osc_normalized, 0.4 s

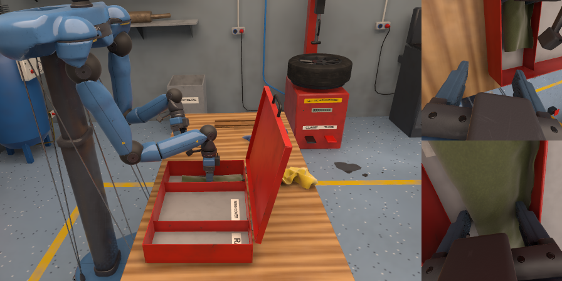R 479 -86 26, 0 -8 -100, 0 -100 8, 72. L 351 39 146, 14 -42 -90, -24 -89 38, 70. Base. Camera 547 -1281 834, -4 89 -45, 100 3 -4

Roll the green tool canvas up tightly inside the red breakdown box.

[-0.003, 0.001, -0.009, 0.015, 0.002, 0.000, -0.54, 0.000, 0.000, 0.000, 0.000, 0.000, 0.000, -0.49, 0.000, 0.000, 0.000]
